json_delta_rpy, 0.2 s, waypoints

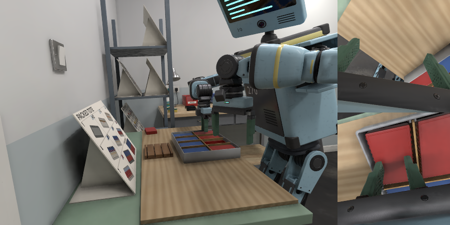R 332 -118 72, 0 0 -100, -4 100 0, 36. L 370 337 165, 0 -1 -100, 54 -84 1, 110. Base. Camera 610 909 344, -8 -98 -16, -99 9 -5

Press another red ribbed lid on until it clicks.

{"right": {"position": {"x": 0.0, "y": 0.0, "z": -3.0}}, "left": {"position": {"x": -0.1, "y": 0.0, "z": 0.0}}, "base": {"forward": 0.0, "left": -0.1, "turn_left": 0.0}}
